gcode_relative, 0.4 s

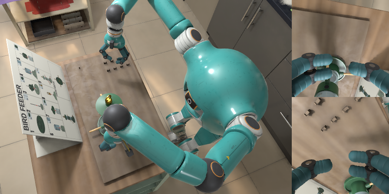R 431 -284 128, 14 20 -97, -81 59 1, 22, tips 0 -20 129, 12 20 131, -12 19 130. L 542 117 211, 0 -1 -100, 99 11 0, 22, tips 0 20 130, 12 -19 131, -12 -19 131. Base. Camera 597 357 1019, -23 -41 -88, -93 37 7

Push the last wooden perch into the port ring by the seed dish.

T1 G91 G1 X3.6 Y-26.0 Z3.7 A1.3 B-0.6 C2.0 S22.6
T2 G91 G1 X0.0 Y0.0 Z0.0 A0.0 B0.0 C0.0 S22.0
